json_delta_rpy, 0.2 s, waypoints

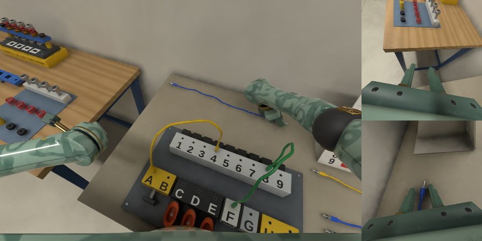R 544 -426 16, -9 -70 -71, -99 12 0, 34. L 386 309 127, 48 52 -71, 74 -68 0, 34. Base. Head 0 53. Camera 116 0 584, 60 0 -80, 0 -100 0

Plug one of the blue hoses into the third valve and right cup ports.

{"right": {"position": {"x": -0.7, "y": -0.1, "z": -0.5}, "rotation": {"roll": 0.0, "pitch": 0.0, "yaw": 0.1}, "grip": 0.00}, "left": {"position": {"x": 0.0, "y": 0.1, "z": 0.0}}, "base": {"forward": 0.0, "left": 0.2, "turn_left": 0.0}}
